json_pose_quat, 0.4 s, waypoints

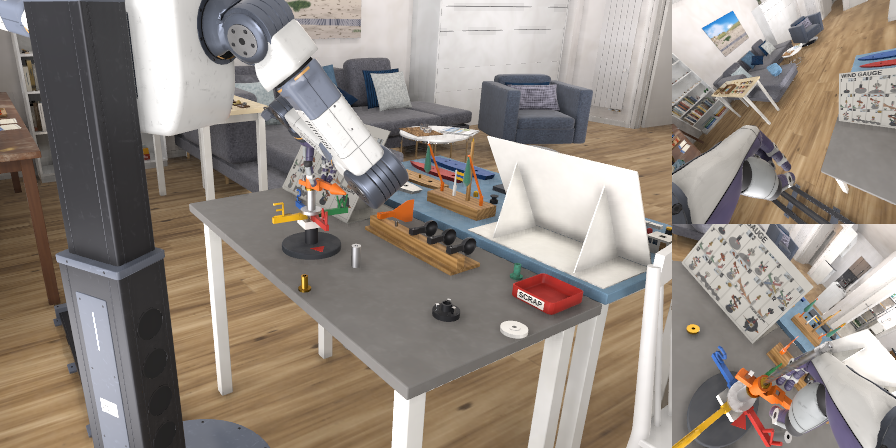R 429 -138 199, 0 -3 -100, 97 -26 1, 29, tips 15 25 124, 24 68 125, 6 69 125, -10 41 61, -22 40 56. L 419 402 513, 5 -13 -99, -94 -35 0, 0, tips 15 -38 125, 16 -56 126, 6 -44 74, -10 -40 66, -22 -39 59. Base. Camera -752 -812 598, 82 44 -36, 47 -88 0
{"right": {"position": [0.429, -0.138, 0.199], "rotation": [0.013, 0.792, 0.610, -0.009], "gripper": 0.029, "thumb": [0.015, 0.025, 0.124], "index": [0.024, 0.068, 0.125], "middle": [0.006, 0.069, 0.125], "ring": [-0.010, 0.041, 0.061], "little": [-0.022, 0.040, 0.056]}, "left": {"position": [0.419, 0.402, 0.513], "rotation": [0.040, 0.819, -0.570, 0.059], "gripper": 0.000, "thumb": [0.015, -0.038, 0.125], "index": [0.016, -0.056, 0.126], "middle": [0.006, -0.044, 0.074], "ring": [-0.010, -0.040, 0.066], "little": [-0.022, -0.039, 0.059]}, "base": [0.000, 0.000, 0.000]}

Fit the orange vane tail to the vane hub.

{"right": {"position": [0.423, -0.153, 0.247], "thumb": [0.015, 0.024, 0.124], "index": [0.024, 0.069, 0.126], "middle": [0.007, 0.069, 0.125], "ring": [-0.010, 0.040, 0.066], "little": [-0.021, 0.039, 0.059]}, "left": {"thumb": [0.014, -0.039, 0.124], "middle": [0.006, -0.044, 0.075], "ring": [-0.010, -0.041, 0.066], "little": [-0.021, -0.039, 0.059]}}
